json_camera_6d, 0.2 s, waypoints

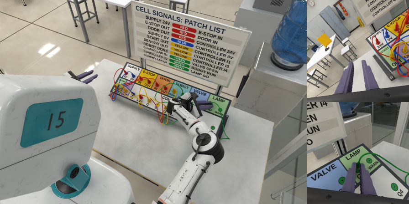R 296 16 1072, 79 -3 61, 31 88 -36, 11. L -338 -156 1143, 44 -44 78, 71 70 0, 23. Base. Camera 981, 0 -62 -79
{"right": {"position": [0.296, 0.016, 1.072], "rotation": [0.528, -0.475, -0.704, 0.312, 0.879, -0.359], "gripper": 0.011}, "left": {"position": [-0.338, -0.156, 1.143], "rotation": [0.553, -0.554, -0.623, 0.710, 0.704, 0.003], "gripper": 0.023}, "base": [0.000, 0.000, 0.000]}

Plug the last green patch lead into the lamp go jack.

{"right": {"position": [0.298, 0.018, 1.085], "rotation": [0.536, -0.474, -0.698, 0.318, 0.880, -0.353], "gripper": 0.000}, "left": {"position": [-0.338, -0.156, 1.144], "rotation": [0.553, -0.554, -0.622, 0.710, 0.704, 0.003], "gripper": 0.023}, "base": [0.000, 0.000, 0.000]}
